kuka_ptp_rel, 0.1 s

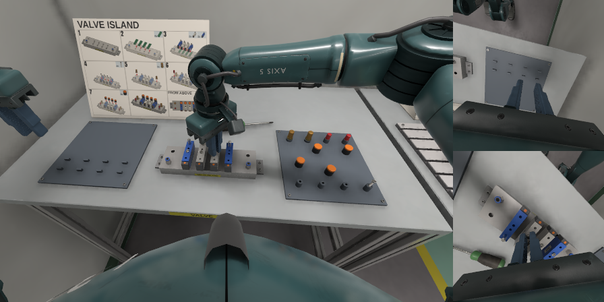R joints 98 8 -101 87 -81 81 -150, 441 30 65, 0 0 -100, -74 67 0, 7. L joints 104 76 -91 102 -84 102 -158, 415 410 155, 0 0 -100, 7 100 0, 24. Torso joints 358. Base. Head 0 48. Camera 108 0 428, 67 0 -74, 0 -100 0

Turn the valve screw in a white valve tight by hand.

R: PTP_REL {A1 0.29, A2 -0.03, A3 -0.35, A4 0.04, A5 0.30, A6 -0.34, A7 11.75}
R: GRIP(0.0)
